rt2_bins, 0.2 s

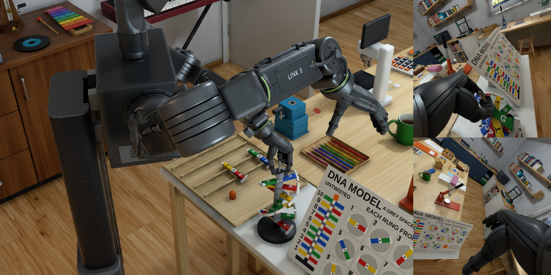R 461 -274 607, 0 0 -100, 100 0 0, 81, tips 13 -10 103, 18 89 104, 3 89 105, -11 90 102, -24 88 86. L 424 69 231, -9 -31 -95, -95 32 -1, 12, tips 14 -21 105, 13 -53 106, 6 -38 53, -9 -36 47, -18 -35 43. Base. Camera 28 -1148 1266, 12 80 -58, 98 -18 -4

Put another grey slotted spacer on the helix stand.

0 128 128 128 128 128 128 0 128 128 128 128 128 128 128 128 128 128 128 128 128 128 128 128 127 125 128 128 128 255 128 128 128 128 128 128 128 128 128 128 128 128 128 128 128 128 128 128
